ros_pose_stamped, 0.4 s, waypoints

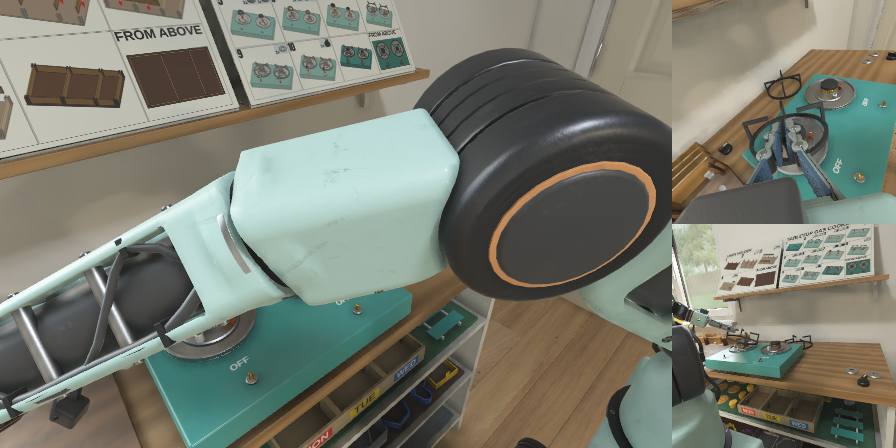R 544 348 943, 62 -61 -49, -70 -71 -1, 7. Base. Camera 101 426 1291, 66 -53 -53, -64 -77 -2
pose: {position: {x: 0.5436, y: 0.3479, z: 0.9429}, orientation: {x: 0.799, y: -0.327, z: 0.467, w: 0.188}}
gripper: {position: 0.0067}
base: {forward: 0.0000, left: 0.0000, turn_left: 0.000}

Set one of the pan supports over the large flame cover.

pose: {position: {x: 0.5243, y: 0.3574, z: 0.9062}, orientation: {x: 0.800, y: -0.328, z: 0.464, w: 0.190}}
gripper: {position: 0.0000}
base: {forward: 0.0001, left: -0.0001, turn_left: 0.000}
